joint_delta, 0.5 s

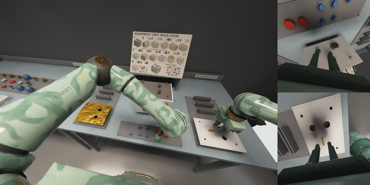R joints 67 68 -79 108 104 -95 -22, 413 -364 88, 0 -1 -100, -100 -1 0, 26. L joints 96 -7 -115 104 93 -112 129, 412 -34 124, 59 19 -78, 28 86 42, 28. Torso joints 392. Base. Camera 128 14 574, 69 12 -71, 18 -98 0

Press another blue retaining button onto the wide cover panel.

L475502464481694415145500 B500500500
